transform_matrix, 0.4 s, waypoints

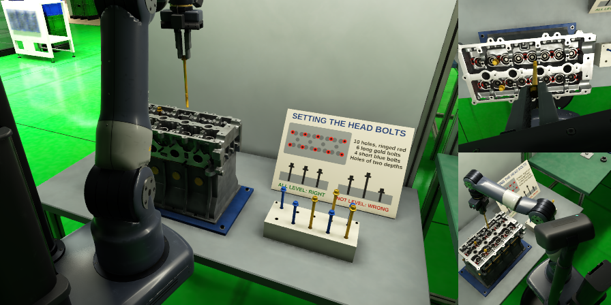R 479 202 491, 0 -1 -100, 41 -91 1, 12. Base. Camera -267 -494 718, 71 51 -48, 58 -81 1
matrix: 0.910 0.414 0.002 0.479 0.414 -0.910 -0.008 0.202 -0.001 0.008 -1.000 0.491; gripper: 0.012
base: 0.000 0.000 0.000

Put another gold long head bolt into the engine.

matrix: 0.910 0.414 0.002 0.475 0.414 -0.910 -0.002 0.229 0.001 0.003 -1.000 0.450; gripper: 0.000
